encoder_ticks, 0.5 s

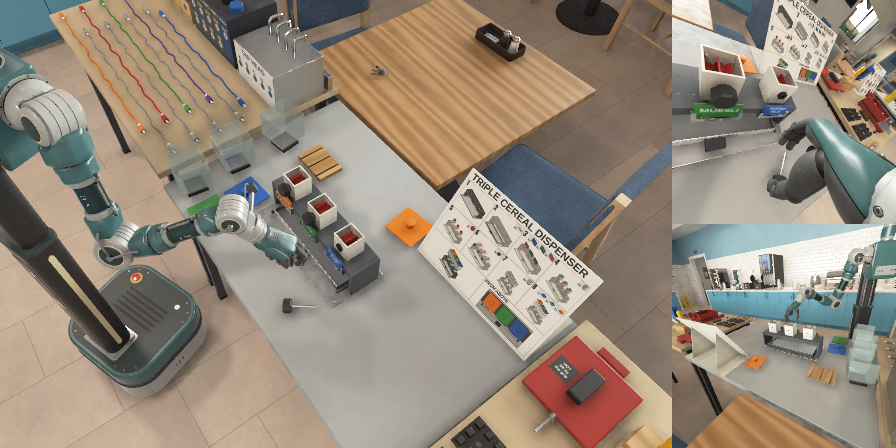R joints -12 16 62 108 14 -78 10, 241 -605 146, 2 1 -100, 44 -90 0, 54, tips 15 12 124, 24 81 126, 6 81 125, -10 40 66, -21 39 59. Torso joints 791. Base. Camera -283 -1125 1320, 48 33 -82, 57 -82 0
1915,2226,2752,3280,2204,1155,2166,54,15,12,124,24,81,126,6,81,125,-10,40,66,-21,39,59,791,0,0,2048

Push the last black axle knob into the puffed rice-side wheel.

2021,2127,2822,3283,1978,1173,2432,54,15,12,124,24,80,126,6,81,125,-10,40,66,-21,39,59,791,0,0,2048
